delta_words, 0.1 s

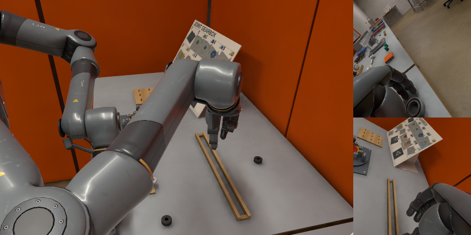R 96 396 558, -1 100 0, 36 0 93, 30, tips 16 23 124, 26 70 124, 6 70 124, -13 40 66. L -160 542 442, 1 100 -2, -19 2 98, 52, tips 17 -13 123, 27 -81 125, 6 -81 124, -13 -40 67. Base. Camera 559, 0 52 85, 100 0 0

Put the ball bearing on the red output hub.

R right 0 close 1t500500500i500500500m500500500r500500500 L down 1 close 2t500497500i499503500m500502500r500500500 B500500500
